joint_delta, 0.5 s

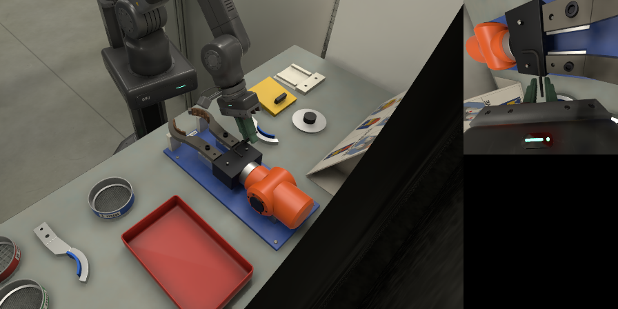R joints -17 36 107 -14 7 -73, 570 82 87, 48 12 -87, -84 -21 -50, 15. Torso joints 436. Base. Camera 1059 -277 723, -55 34 -76, 51 86 2

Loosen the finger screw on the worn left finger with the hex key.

R500500499503502497496
